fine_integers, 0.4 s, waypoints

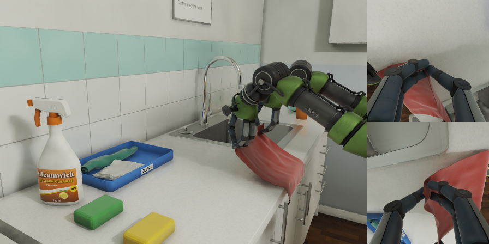R 651 -104 108, 19 3 -98, -98 10 -19, 0, tips 0 -7 143, 12 8 145, -12 7 145. L 660 108 108, 18 -3 -98, 89 -43 18, 0, tips 0 5 143, 12 -6 144, -12 -6 145. Base. Camera 331 908 381, 53 -81 -24, -84 -55 1
65108,-10383,10795,-19998,22011,-1534,0,0,-656,14338,1152,768,14525,-1151,743,14519,65964,10809,10840,25443,16062,2050,0,0,456,14287,1151,-645,14439,-1152,-617,14511,0,0,0

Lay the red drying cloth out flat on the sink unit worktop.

72273,-10334,5399,-20950,22386,-757,0,0,-193,14143,1151,353,14367,-1151,340,14362,72997,10853,5423,25758,16831,895,0,0,95,14126,1152,-486,14372,-1151,-221,14343,-5,-8,-2
